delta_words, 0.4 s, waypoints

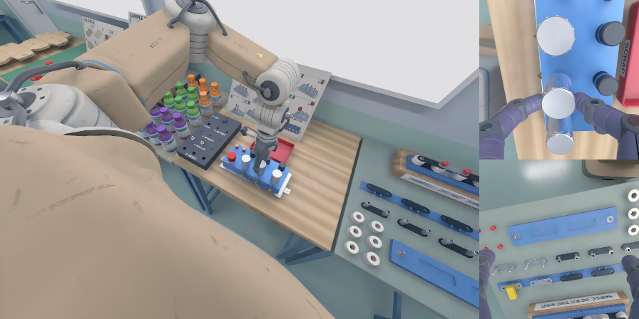R 613 303 -61, 0 100 0, -72 0 70, 126, tips 0 -74 146, 0 74 147. L 76 501 327, 0 100 0, 51 0 86, 25, tips 0 21 144, 0 -21 145. Base. Head 44 55. Camera 577, 0 82 57, 100 0 0

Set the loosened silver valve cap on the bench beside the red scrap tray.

L left 2 up 62 away 7 tipaway 0 close 15t500466481i500548469
